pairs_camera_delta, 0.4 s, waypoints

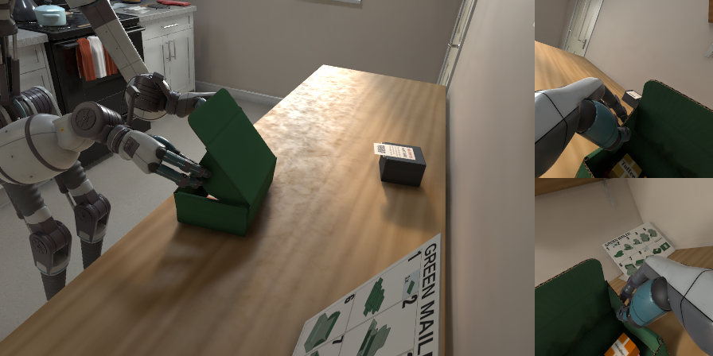R -146 -12 814, 84 38 39, 26 35 -90, 3, tips 20 46 153, 30 73 156, 6 65 154. L -87 -127 1007, 65 73 -20, -70 48 -52, 3, tips 22 -50 152, 30 -78 155, 5 -69 154. Base. Camera 1416, 7 -85 -52

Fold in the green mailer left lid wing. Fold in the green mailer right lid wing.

R: position x=-4 y=+11 z=+12 rotation rx=-0.7 ry=+0.8 rz=-2.2 grip=-3 thumb thumb_x=-1 thumb_y=+8 thumb_z=-2 index index_x=+0 index_y=-12 index_z=-4 middle middle_x=+0 middle_y=+0 middle_z=+0 | L: position x=-6 y=+14 z=+8 rotation rx=-0.4 ry=+1.8 rz=-2.0 grip=-3 thumb thumb_x=+0 thumb_y=-4 thumb_z=-1 index index_x=+0 index_y=+7 index_z=-2 middle middle_x=+0 middle_y=+0 middle_z=+0 | base forward=+0 left=+0 turn_left=+0.0
